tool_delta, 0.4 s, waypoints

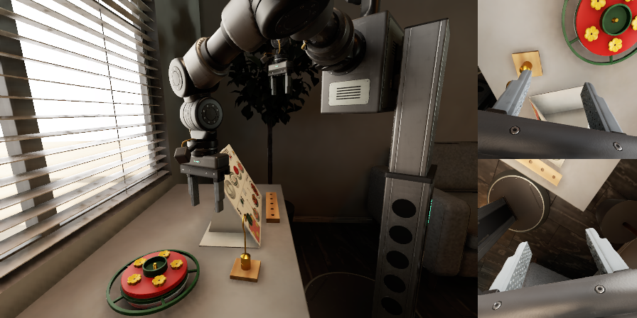R 193 -86 1058, 0 100 0, -61 0 79, 70. L -84 210 500, -1 100 0, -84 0 54, 64. Base. Camera 410, -1 20 98, 100 3 0

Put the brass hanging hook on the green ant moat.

R500500500 L445440511501499473500 B500500500
